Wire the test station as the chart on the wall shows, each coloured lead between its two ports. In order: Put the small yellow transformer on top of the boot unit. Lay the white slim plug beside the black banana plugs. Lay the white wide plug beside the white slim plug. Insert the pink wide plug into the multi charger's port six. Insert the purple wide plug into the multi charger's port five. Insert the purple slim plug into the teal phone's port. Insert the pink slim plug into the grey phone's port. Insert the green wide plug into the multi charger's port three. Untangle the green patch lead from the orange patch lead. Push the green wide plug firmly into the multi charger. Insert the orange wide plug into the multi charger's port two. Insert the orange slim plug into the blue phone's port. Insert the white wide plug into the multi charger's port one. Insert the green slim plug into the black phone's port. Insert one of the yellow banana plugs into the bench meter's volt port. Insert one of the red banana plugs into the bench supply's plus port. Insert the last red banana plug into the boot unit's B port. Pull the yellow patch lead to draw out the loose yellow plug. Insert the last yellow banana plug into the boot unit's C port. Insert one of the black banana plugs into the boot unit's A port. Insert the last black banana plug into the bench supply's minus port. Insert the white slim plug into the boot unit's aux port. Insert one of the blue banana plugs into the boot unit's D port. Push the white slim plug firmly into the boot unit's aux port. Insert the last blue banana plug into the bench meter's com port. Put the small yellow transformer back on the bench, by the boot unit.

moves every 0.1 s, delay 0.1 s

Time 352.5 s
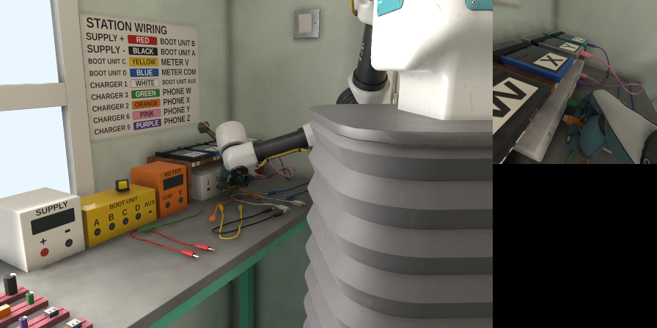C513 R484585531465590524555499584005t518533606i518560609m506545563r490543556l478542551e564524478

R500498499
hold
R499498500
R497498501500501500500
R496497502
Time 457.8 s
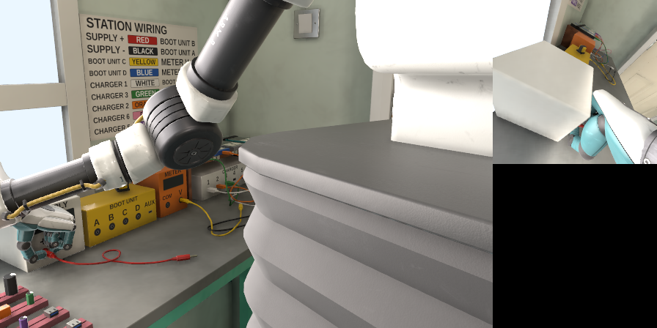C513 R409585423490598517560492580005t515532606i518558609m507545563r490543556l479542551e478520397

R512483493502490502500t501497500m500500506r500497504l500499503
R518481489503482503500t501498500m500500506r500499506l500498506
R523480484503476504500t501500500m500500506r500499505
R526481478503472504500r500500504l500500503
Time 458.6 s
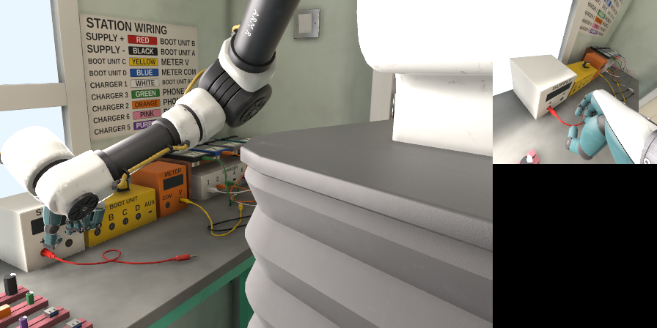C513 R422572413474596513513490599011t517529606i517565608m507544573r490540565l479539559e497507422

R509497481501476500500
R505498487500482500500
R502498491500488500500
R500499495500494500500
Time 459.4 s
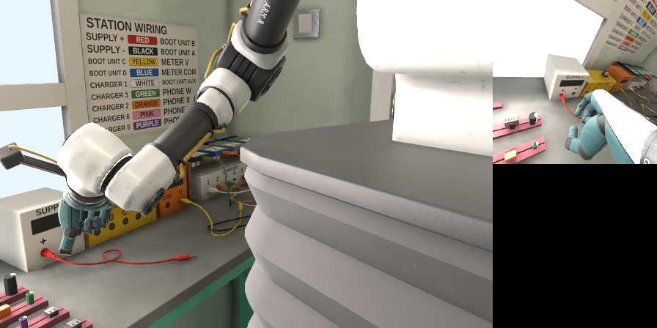C513 R427571404471596503474489596011t517529606i517566608m507544574r490540566l479539560e502498429

B499499500
B495496498
B488492496
B482488493
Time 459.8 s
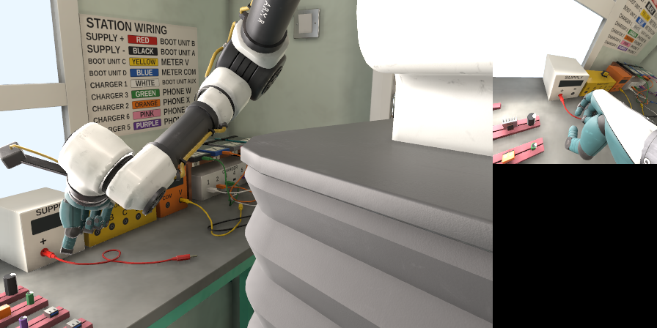C513 R427571406471596503475489596011t517529606i517565608m507544574r490540566l479539560e502498430

B476485491
B472482490
B468479489
B465477487
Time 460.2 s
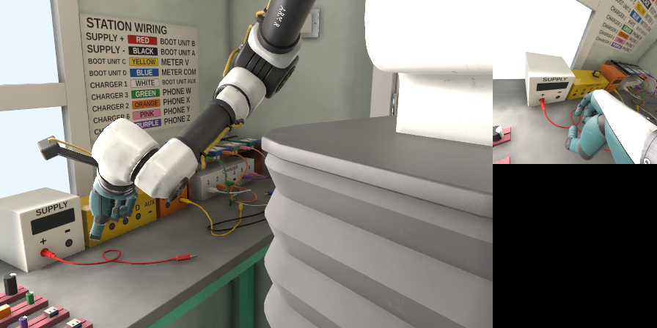C513 R435571421471596504478489597011t517529606i517565608m507544574r490540566l479539560e509498442

B464477487
B464476487
B465477487
B466478487
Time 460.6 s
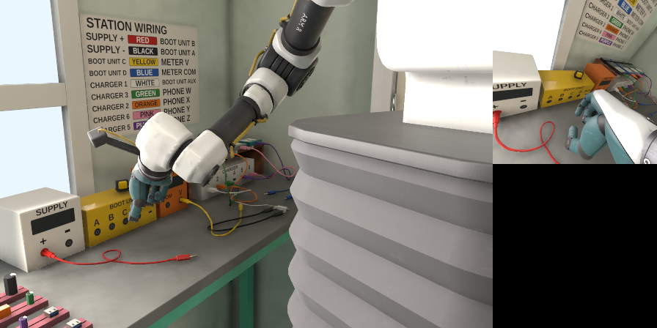C513 R446571442471596505481489598011t517529606i517566608m507544574r490540566l479539560e520498460

B470480489
B474483491
B479486493
B484490494
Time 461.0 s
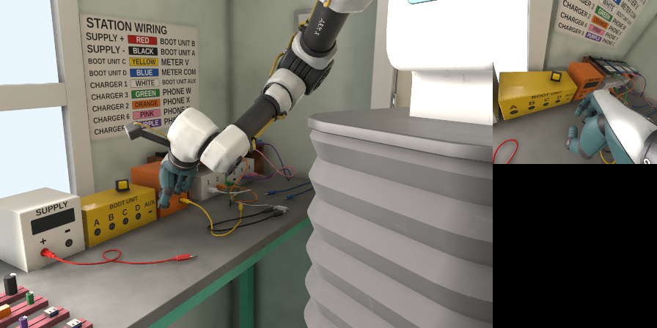C513 R455571459471596506484489598011t517529606i517566608m507544574r490540566l479539560e531498475

B491494496
hold
hold
R499492496501499500500 B500500500
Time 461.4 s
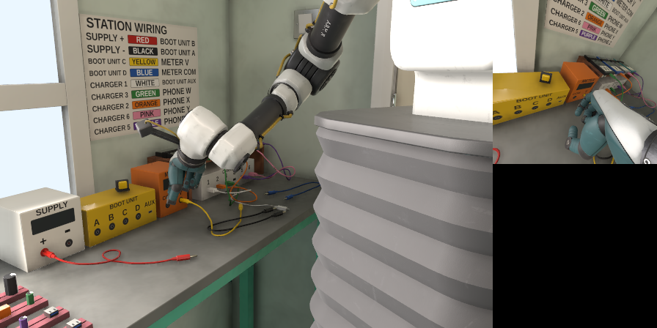C513 R458571464471595506485489598011t517529606i517566608m507544574r490540566l479539560e535499480

R500486497503498498500
R500485500506492491500
R499491503508487482500
R498497504508483476500e451451506
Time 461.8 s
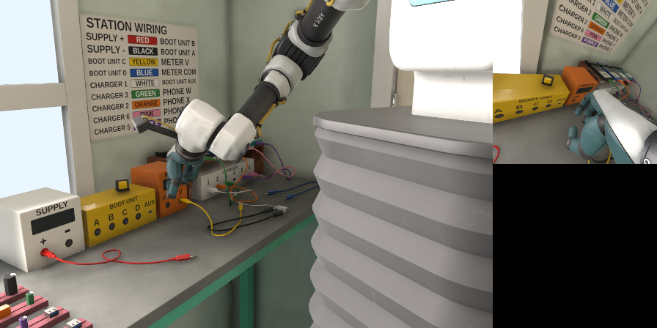C513 R458567464477597509478485596011t517529606i517566608m507544574r490540566l479539560e529491483

R498502505507483474500e466470501
R500505504505482473500e477483498
R503506503503483472500e498506498
R504505502501482472500e499509498
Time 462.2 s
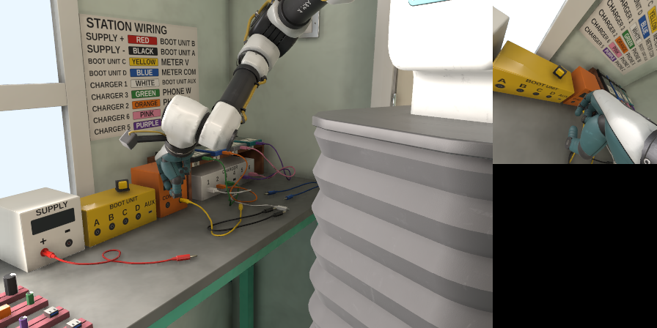C513 R459568466508598517451489587011t517529606i517565608m507544574r490540566l479539560e516479484

R505505501499482472500e502512497
R505504499497481473500e497506497
R506504498496480473500e499510497
R506503496494479474500e498507497
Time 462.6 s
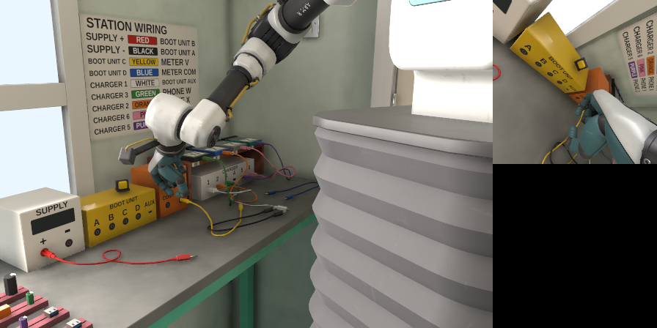C513 R462570467539590522432512572011t517529606i517566608m507544574r490540566l479539560e516482483

R507502495492479474500e498508497
R506500494491479476500e497506497
R506501493490479476500e499510496
R506500492488478478500e498509496
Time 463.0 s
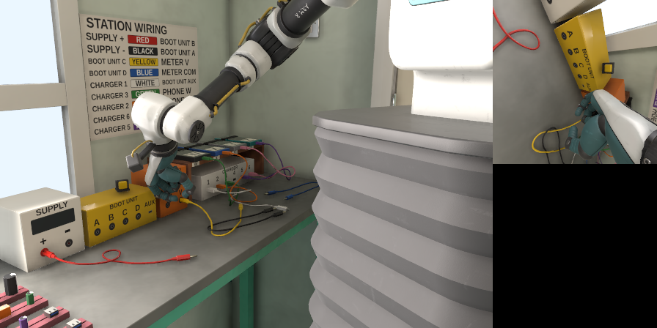C513 R465571466560575528424543549011t517529606i517566608m507544574r490540566l479539560e515485481

R505500490486478479500e498510496
R504498490485477481500
R504499489484477482500
R503498490483476483500
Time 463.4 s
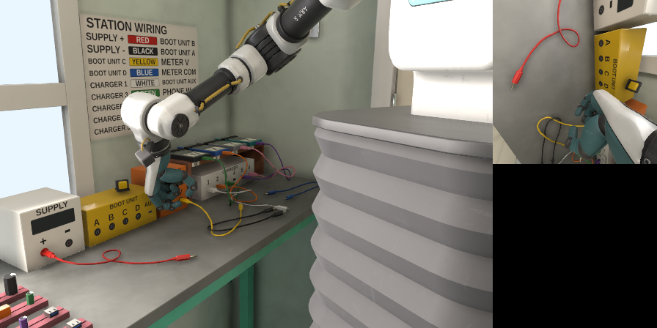C513 R468571463570562536430570516011t517529606i517566608m507544574r490540566l479539560e514488480

R502498489481476484500
R502499489480477486500
R501499488480477488500
R500499487479476490500
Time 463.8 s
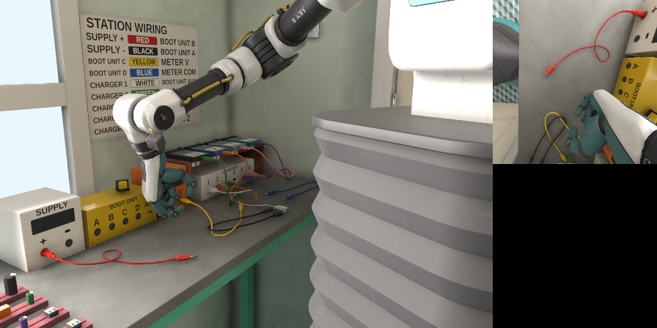C513 R469571459570557543448582477011t517529606i517566608m507544574r490540566l479539560e513490478

R500499486478476491500
R500500485477477493500
R499500484476477494500
R498500483475477496500
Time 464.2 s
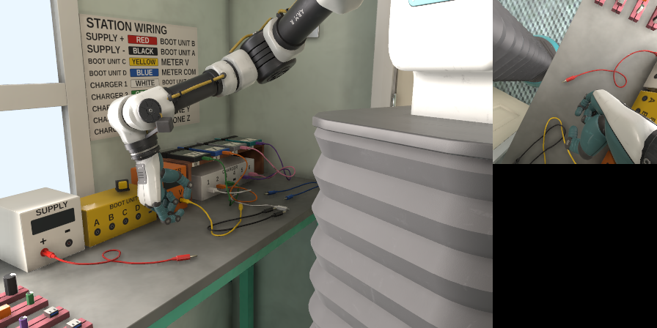C513 R468571454562562547470575441011t517529606i517566608m507544574r490540566l479539560e512493477

R498500481475478498500
R498501481475479500500
R497501479474479501500
R496501478474480502500
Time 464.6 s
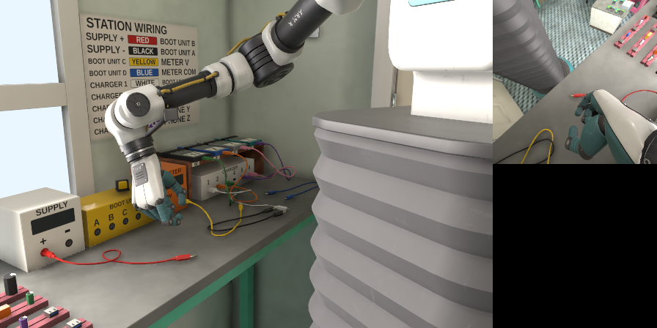C513 R467572447551575541495550414011t517529606i517566608m507544574r490540566l479539560e511495475

R496501477473480504500
R496501476472481505500
R496502475472483507500
R497507476474485508500
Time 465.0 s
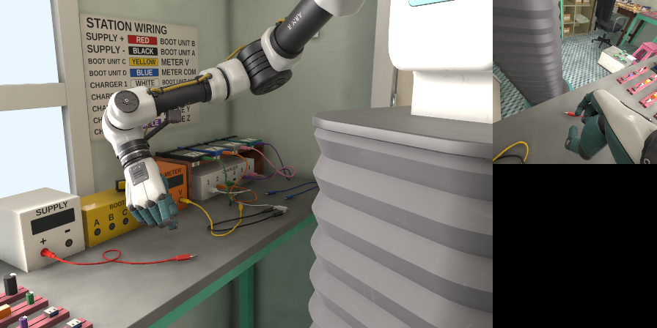C513 R465574437539589523518516403011t517529606i517566608m507544574r490540566l479539560e510499472

R497513478476488508500
R499516483483492505500
R501516489491497502500
R502511495497499501500
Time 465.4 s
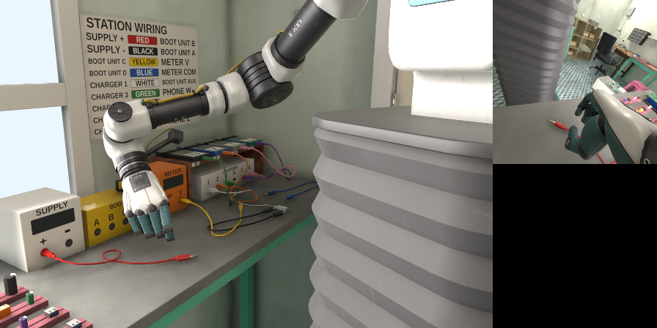C513 R464579429530595501532491406011t517529606i517566608m507544574r490540566l479539560e510506468

hold
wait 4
R500498500
hold
hold
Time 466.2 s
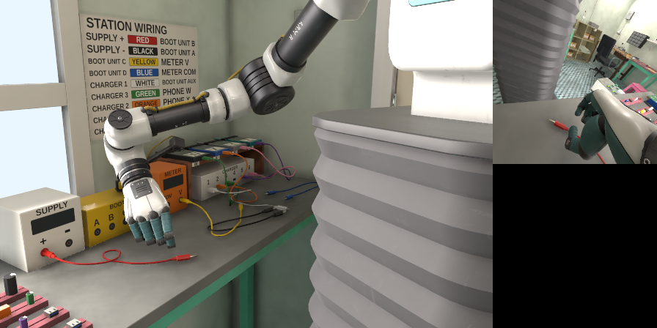C513 R464582429529596500532490406011t517529606i517566608m507544574r490540566l479539560e511508466

R501498499
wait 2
R504505500500501500500
R508511501
R511516502500501500500
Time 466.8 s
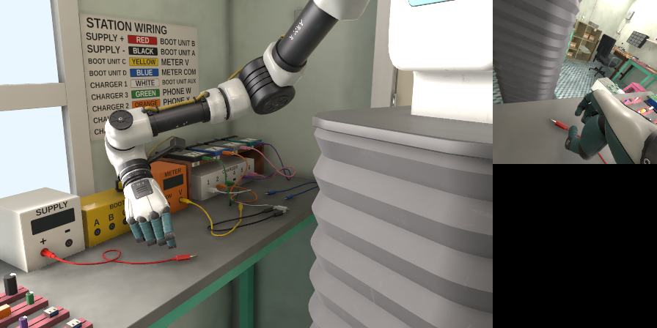C513 R465583429529596499531490406011t517529606i517566608m507544574r490540566l479539560e511508466

R510515502500501500500
R507515501
R503514500
R501510499
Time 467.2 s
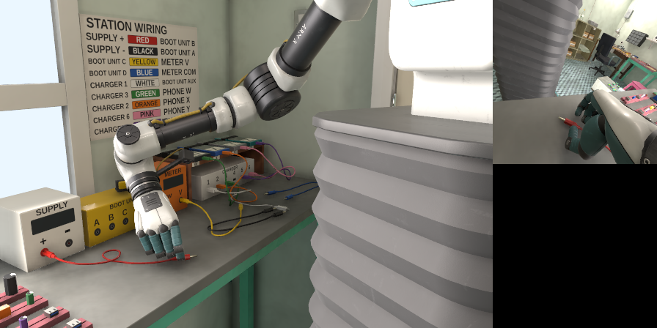C513 R468589430529596499530489405011t517529606i517566608m507544574r490540566l479539560e513511465

R500505498
R501503499
hold
R501502499t500504502i501495500
hold
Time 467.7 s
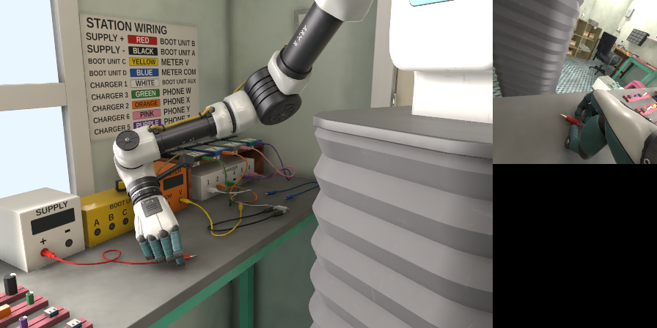C513 R468591430529596499530490405010t518530605i517566608m507544574r490540566l479539560e513513463

Rt499503502i500495500
Ri500495500
Rt499501501i501495500
Rt499498502i501495500
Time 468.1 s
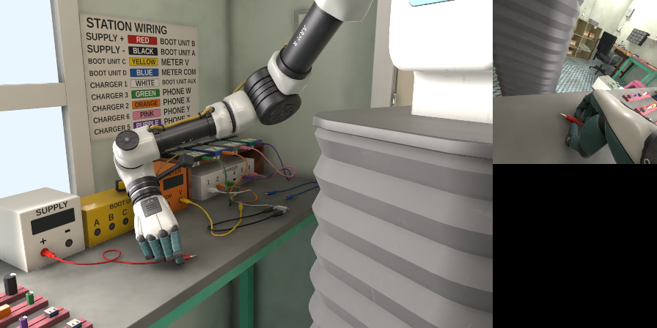C513 R468591430529596499530490405004t519533605i518559608m507544574r490540566l479539560e513513463

Rt499496502i501495500
Rt499501500i500498498
Rt499505499i500496497m500500498r500500497l500500498
Rt500508498i501495496m500500497l501500497
